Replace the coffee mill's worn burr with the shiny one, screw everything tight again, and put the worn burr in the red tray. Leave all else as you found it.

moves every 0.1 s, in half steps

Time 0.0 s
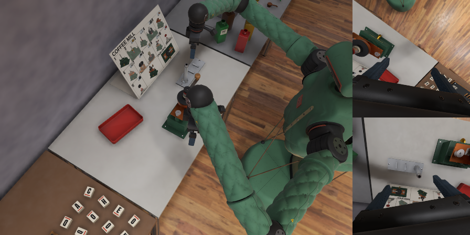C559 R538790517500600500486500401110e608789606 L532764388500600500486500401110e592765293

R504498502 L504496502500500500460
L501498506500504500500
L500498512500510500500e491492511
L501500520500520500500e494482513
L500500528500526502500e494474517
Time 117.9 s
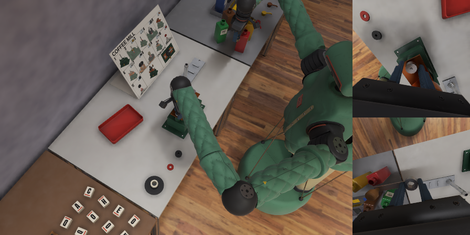C559 R593791538500600500450500414033e664774635 L520817438500600500469500595038e571759322

hold
hold
hold
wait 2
L502496498500490500500
L502496498500476500500
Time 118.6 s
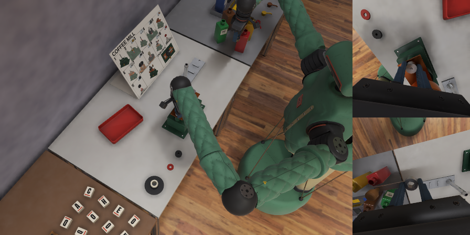C559 R593791538500600500450500414033e664774635 L520817438500600500464500593026e571759322

L502496498500464500500
L502496498500454500500
L502496498500448500500e496490512
L502496498500444500500
L502496498500442500500
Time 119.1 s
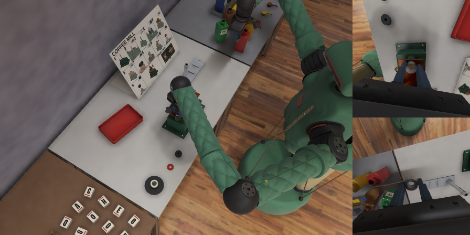C559 R593791538500600500450500414033e664773635 L520817438500600500430500572026e572756322

L502498498500442500500e498488512
L502498498500442500500
L502496498500442500500
L502496498500442500500e498490512
L502496498500444500500
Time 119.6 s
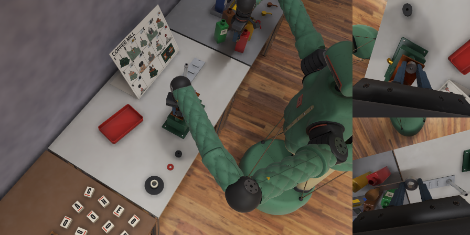C559 R593791538500600500450500414033e664774635 L520817438500600500402500520026e573752323

L502496498500446500500
L502496498500450500500e496490514
L502496498500458500500
L502496498500466500500
L500496498500482500500
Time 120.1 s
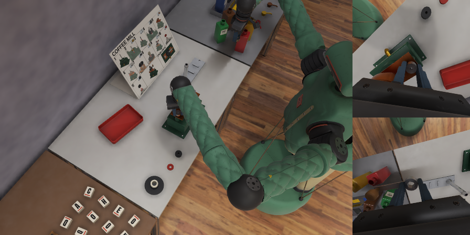C559 R593791538500600500450500414033e664774635 L520817438500600500402500481026e574749324

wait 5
L502496498500500502500
hold
L502496498500500502514
L500496498500500502510
hold
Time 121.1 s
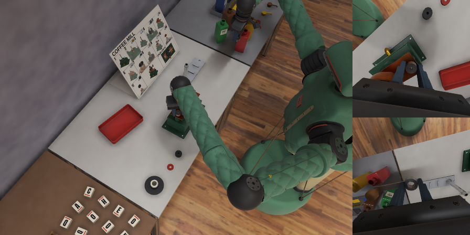C559 R593791538500600500450500414033e664774635 L520817438500600500402500480040e574749324

L502498498
L502498498500500500500
hold
L500498498500500500506
hold
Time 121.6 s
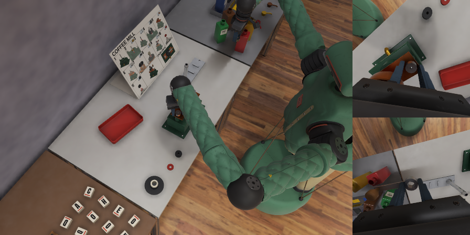C559 R593791538500600500450500414033e664774635 L520817438500600500402500480036e574749324

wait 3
L502498496
L502498496500506500500
L502498496500524500500e493508507
L502498498500542500500
L502496498500558500500
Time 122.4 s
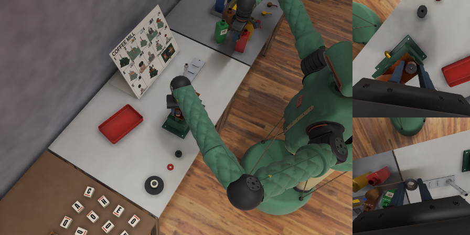C559 R593791538500600500450500414033e664774635 L520817438500600500400500497036e574750324

L500498498500570500500e488522502
L500498498502580500500
L502498498500584500500e488524502
L504498499500586500500
L502496498500586500500e487524504
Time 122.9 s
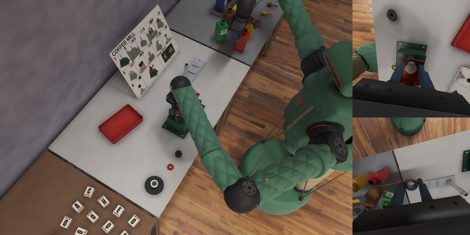C559 R593791538500600500450500414033e664774635 L520817438500600500424500565036e572756323

L502498498500578500500
L502498498500570500500
L502498496500558500500e489518505
L501498496500542500500
L502498498
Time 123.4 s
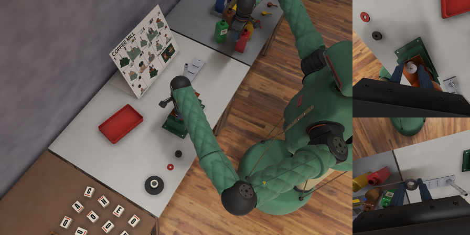C559 R593791538500600500450500414033e664773635 L520817438500600499473501596036e571759322

L502498498500504500500
hold
hold
L502498498502500500464
hold
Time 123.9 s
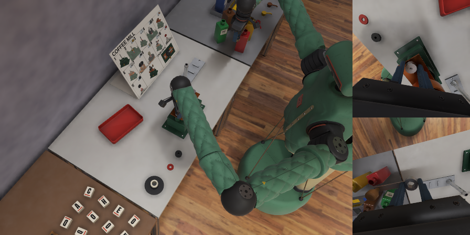C559 R593791538500600500450500414033e664774635 L520817438500600500475500597032e571760322

hold
hold
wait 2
L500496498500492500500
L500496498500476502500
L500496498500458502500e499490510
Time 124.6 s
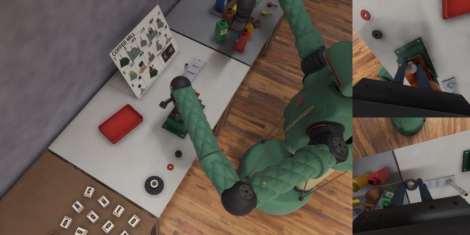C559 R593791538500600500450500414033e664774635 L520817438500600500467500594026e571760322

L502496498500440500500
L502496498500426500500e498486512
L500496498500416500500
L500496498500412500500e500482512
L500496498500410500500
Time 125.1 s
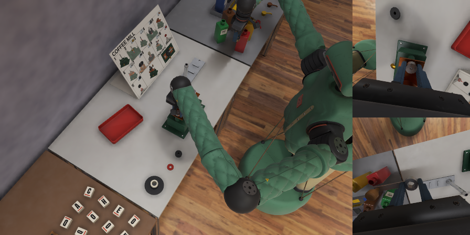C559 R593791538500600500450500414033e664774635 L520817438500600500410500544026e573755323

L500496498500412500500e500480514
L500496498500418500500
L500496498500426500500e500484514
L500496498500440500500
L500496498500456500500
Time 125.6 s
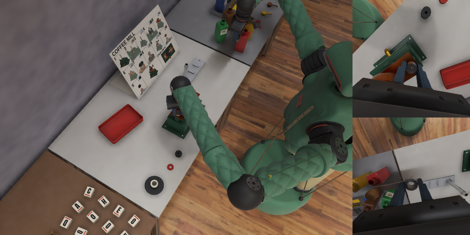C559 R593791538500600500450500414033e664774635 L520817438500600500402500480026e574749324

L500496498500478500500
hold
hold
L500496498500502500514
L500496498500502500510
hold
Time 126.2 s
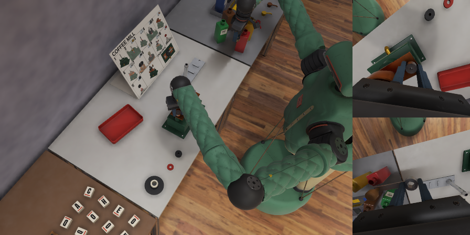C559 R593791538500600500450500414033e664774635 L520817438500600500403500474036e574749324

L502498498
hold
hold
hold
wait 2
L502496498500514500500
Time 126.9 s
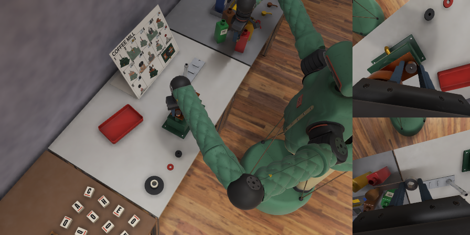C559 R593791538500600500450500414033e664774635 L520817438500600500403500475036e574749324

L502496498500534500500e491508507
L502498498500554500500
L502498498500566500500e488522502
L502500496500578500500
L500496498502586500500e488526502
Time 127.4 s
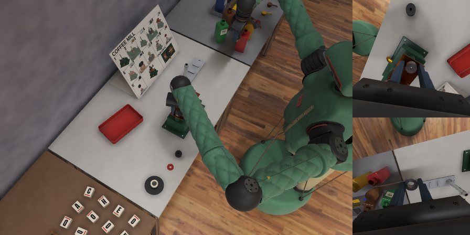C559 R593791538500600500450500414033e664774635 L520817438500600500402501518036e573753323

L502498498500588500500
L502498498500588500500e487526504
L502498498500586500500
L500496498500578500500e487522504
L502498496500568500500
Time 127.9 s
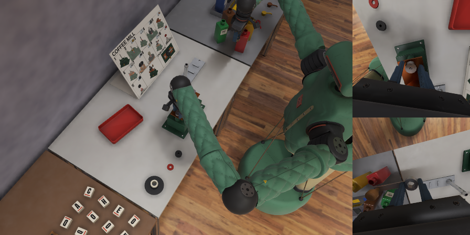C559 R593791538500600500450500414033e664774635 L520817438500600499451501587036e571758322

L502496498502552500500
L502498498502532500500
hold
hold
hold
hold
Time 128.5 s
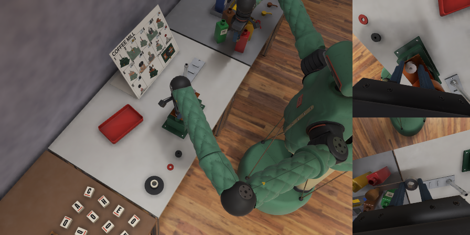C559 R593791538500600500450500414033e664774635 L520817438500600500475500597036e571760322

hold
L502498498
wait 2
L502496498500500502464
hold
L502498498500500500500
L502498496
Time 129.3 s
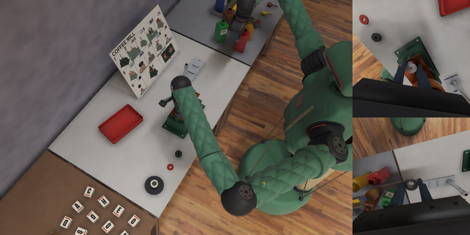C559 R593791538500600500450500414033e664774635 L520816438500600500474500597028e571760322

hold
hold
hold
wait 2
L502498500500486500500e496496512
L502498500500466500500
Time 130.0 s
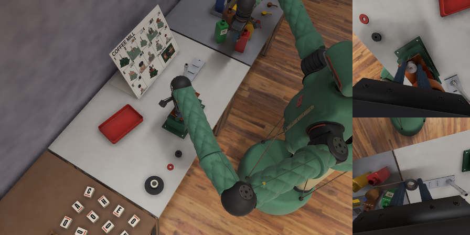C559 R593791538500600500450500414033e664774635 L520816438500600500474500596026e571760322

L502498498500446500500
L502498498500432500500e497486510
L502498498500420500500
L502498498500412500500e500482512
L502498498500412500500
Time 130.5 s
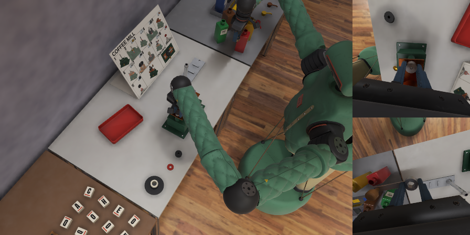C559 R593791538500600500450500414033e664774635 L520816438500600500424500565026e572755323

L502498498500412500500e500482512
L502498498500416500500
L502498498500420500500e500482514
L502498498500432500500
L502498498500448500500
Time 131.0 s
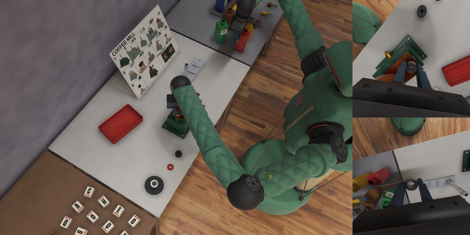C559 R593791538500600500450500414033e664774635 L520816438500600500401500488026e574749324

L502498498500470500500
hold
L502498498500498500500
hold
L502498498500500500514
L502498498500500500510
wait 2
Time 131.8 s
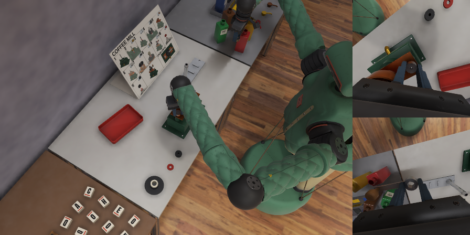C559 R593791538500600500450500414033e664774635 L520816438500600500403500474026e574749324

hold
hold
hold
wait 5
L502498498502502500500
L502498498502516500500e493504507
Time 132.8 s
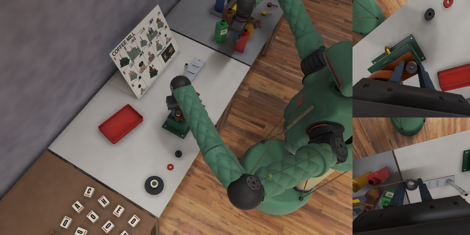C559 R593791538500600500450500414033e664774635 L520817438500600500403500476036e574749324

L502498498500534500500
L502496498500552500500
L500498498500568500500e487526504
L501498496500578500500
L502496498500584502500e485526504
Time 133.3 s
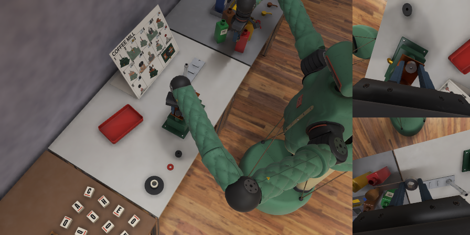C559 R593791538500600500450500414033e664774635 L520816438500600500406500534036e573753323

L502498498500588500500
L504498499500590500500e485524504
L502500498500586500500
L502498498500580500500e489522505
L502500496500566500500
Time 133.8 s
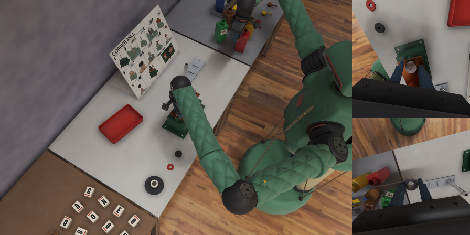C559 R593792538500600500450500414033e664774635 L520817438500600499457501590036e571758322

L502496498500552500500
L502496498500530500500
hold
hold
L502498498502500500464
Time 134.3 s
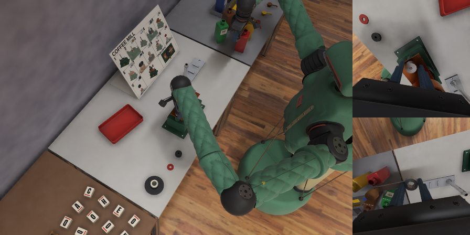C559 R593791538500600500450500414033e664774635 L520817438500600499474501597036e571760322

hold
hold
L500496498
hold
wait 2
L500496500500484502500e496494512
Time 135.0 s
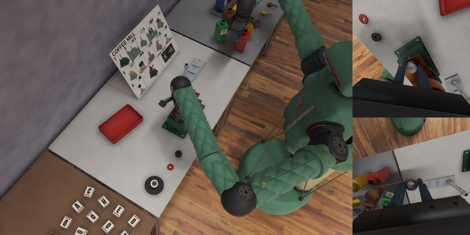C559 R593791538500600500450500414033e664774635 L520817438500600500475500597026e571761322

L500496500500466502500
L500496500500448500500
L500496498500432500500e496486512
L500496498500420500500
L500496498500412500500e500480512
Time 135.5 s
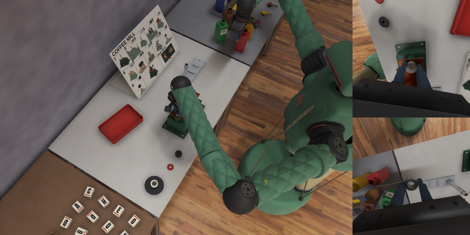C559 R593791538500600500450500414033e664773635 L520817438500600500431500572026e572757322

L500496498500408500500
L500496498500410500500e500482514
L500496498500414500500
L502496498500420500500e500482514
L502496498500434500500
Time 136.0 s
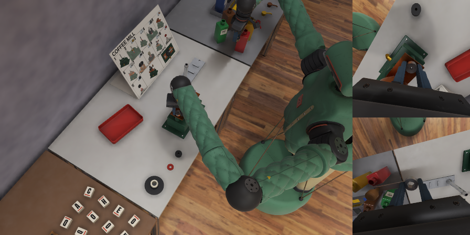C559 R593791538500600500450500414033e664774635 L520817438500600500400500500026e574751324

L502496498500448500500
L502496498500468500500
L502496498500488500500
hold
hold
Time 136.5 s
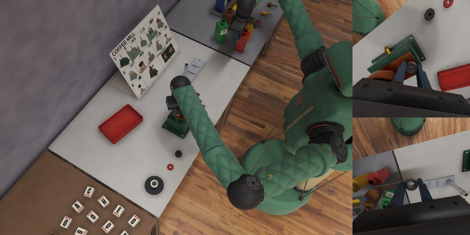C559 R593791538500600500450500414033e664774635 L520817438500600500403500474026e574749324

L502496498500500500515
L502496498500500500510
hold
hold
hold
L502498498
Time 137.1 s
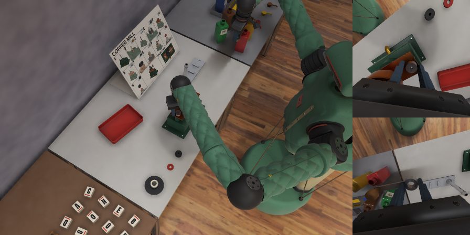C559 R593791538500600500450500414033e664774635 L520816438500600500403500474036e574749324

hold
hold
L502498498500508500500e495500509
L502496498500524500500
L502496498500542500500
L501498496500560500500e488522502
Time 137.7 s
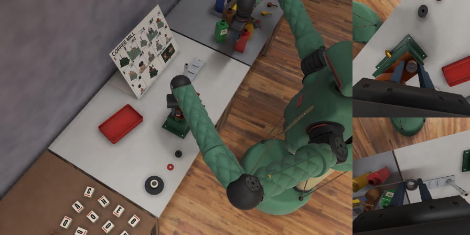C559 R593791538500600500450500414033e664774635 L520816438501600500400501497036e574750324

L501500496500574500500
L502498498502584500500e486526502
L502498498500588500500
L502496498500588502500e487526504
L502498498500588500500
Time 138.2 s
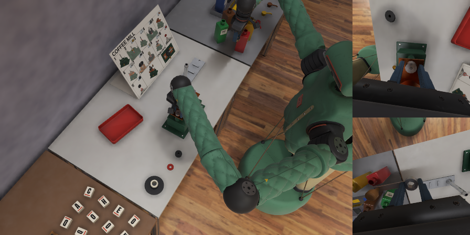C559 R593792538500600500450500414033e664774635 L520816438500600500428500569036e572756323

L502496498500582500500e489524505
L502498496500574500500
L502498496500560500500
L502498498500542500500e491512507
L500498498500520500500
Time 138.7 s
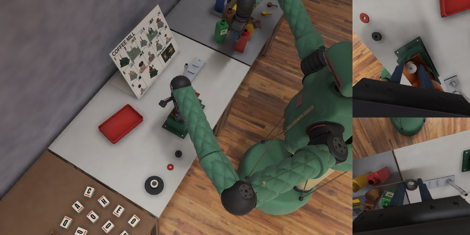C559 R593791538500600500450500414033e664774635 L520816438500600499474501597036e571760322

hold
L502498498
L502498498502500500500
hold
hold
L502498498500500500464
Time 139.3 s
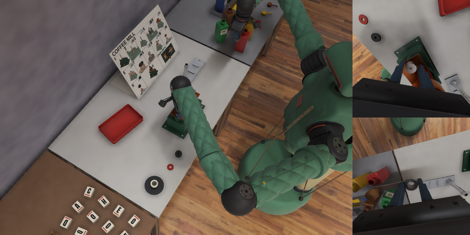C559 R593791538500600500450500414033e664774635 L520816438500600500475500597036e571760322

hold
hold
hold
hold
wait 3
L502496500500494500500
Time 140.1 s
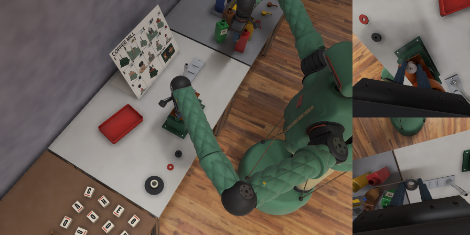C559 R593791538500600500450500414033e664774635 L520817438500600500475500597026e571760322

L502496500500476500500
L502496500500456500500
L502496500500438500500e497488510
L502496500500424500500
L502496500500416500500e500482512
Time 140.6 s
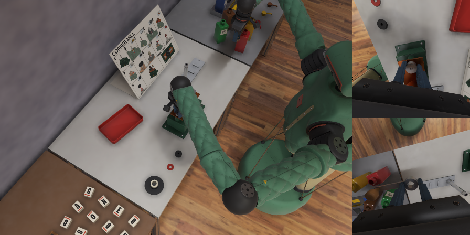C559 R593791538500600500450500414033e664773635 L520817438500600500436500577026e572757322

L502496500500412500500
L502496500500410500500e500480512
L502496500500410500500
L502496498500416500500e500480514
L502496498500428500500
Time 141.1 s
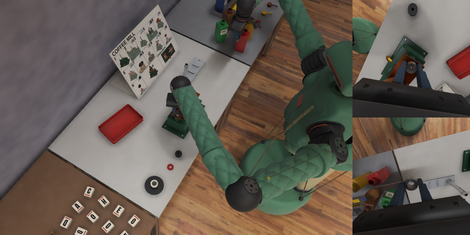C559 R593791538500600500450500414033e664774635 L520816438500600500400500507026e574751323

L502496498500440500500
L502496498500458500500
L502496498500478500500
Le495496511
hold
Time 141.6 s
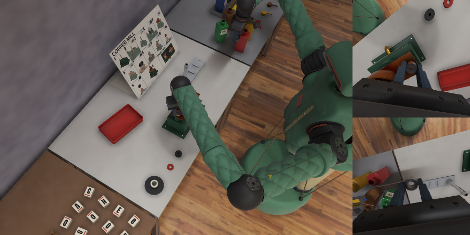C559 R593791538500600500450500414033e664774635 L520816438500600500403500474026e574749324

hold
L502496498500500500515
L502496498500500500510
hold
hold
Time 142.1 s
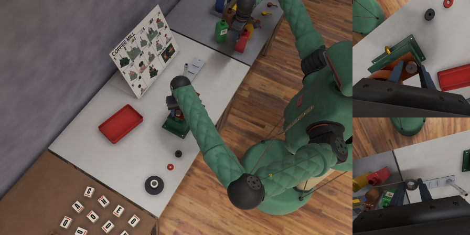C559 R593791538500600500450500414033e664773635 L520816438500600500403500474041e574748324

hold
L502498498
hold
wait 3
L500496498500506500500
L500496498500524500500
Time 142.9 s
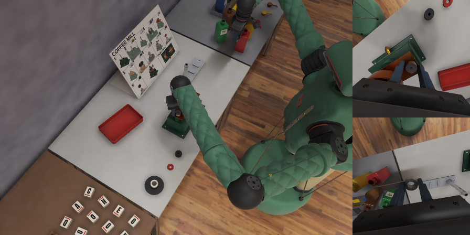C559 R593791538500600500450500414033e664773635 L520816438501600500403500476036e574748324

L502498498500544500500
L502498496500560500500e489522505
L502498496500574500500
L502496498500582502500e487524504
L502498498500588500500
